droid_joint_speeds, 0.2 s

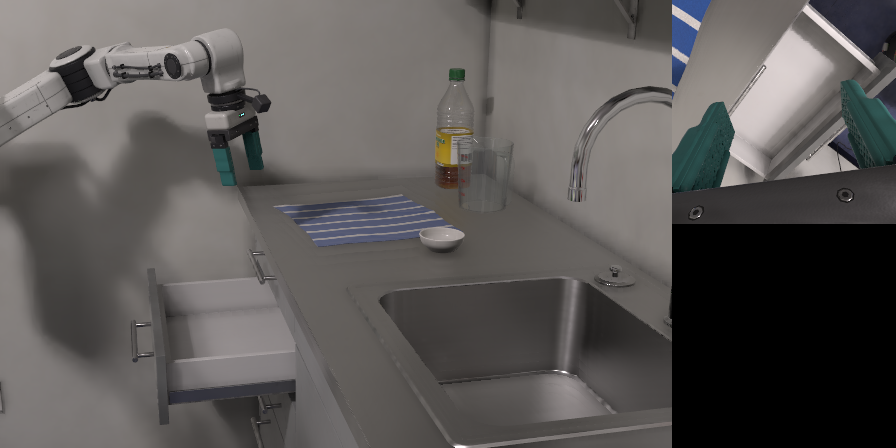R joints 52 112 81 94 76 92 -17, 283 -580 1052, 2 -18 -98, -74 66 -13, 80. Torso joints 263. Camera -1386 -374 1452, 93 -22 -29, -22 -97 0

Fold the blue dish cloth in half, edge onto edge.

[0.12, -0.09, 0.28, -0.51, 0.32, -0.26, -0.65, 0.15, 0.000]
